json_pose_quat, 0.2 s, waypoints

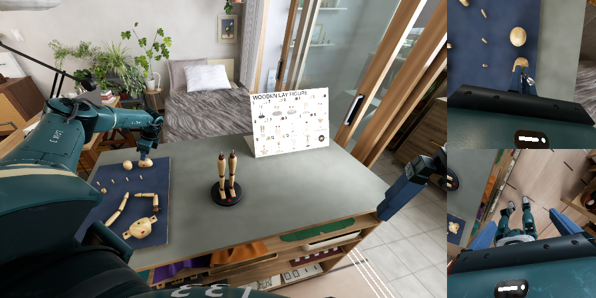R 327 -133 363, 0 0 -100, 0 -100 0, 110. L 418 653 61, -23 35 -91, 83 56 0, 4. Base. Head 31 38. Camera 103 45 569, 67 41 -62, 52 -86 0
{"right": {"position": [0.327, -0.133, 0.363], "rotation": [0.001, -1.000, 0.000, 0.000], "gripper": 0.110}, "left": {"position": [0.418, 0.653, 0.061], "rotation": [0.190, -0.458, -0.863, -0.102], "gripper": 0.004}, "base": [0.000, 0.000, 0.000], "head": [0.545, 0.671]}

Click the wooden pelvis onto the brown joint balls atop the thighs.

{"right": {"position": [0.326, -0.133, 0.363]}, "left": {"position": [0.421, 0.641, 0.089], "rotation": [0.190, -0.456, -0.864, -0.102], "gripper": 0.000}}
